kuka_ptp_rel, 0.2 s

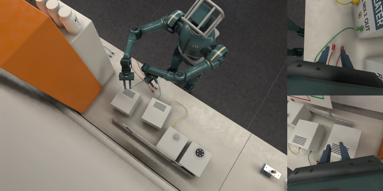R joints 86 28 -73 68 -92 63 -10, 666 -96 268, 44 47 -77, 74 -68 0, 28. L joints 86 -12 -109 61 -92 100 164, 450 -20 82, 0 49 -87, 100 1 0, 36. Torso joints 504. Base. Camera 862 407 1711, -16 -24 -96, -74 67 -5

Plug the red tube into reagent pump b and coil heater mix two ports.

R: PTP_REL {A1 -0.01, A2 0.06, A3 0.01, A4 0.07, A5 0.01, A6 -0.01, A7 0.01}
L: PTP_REL {A1 -1.94, A2 0.45, A3 -1.22, A4 -0.15, A5 -0.81, A6 -1.48, A7 0.87}
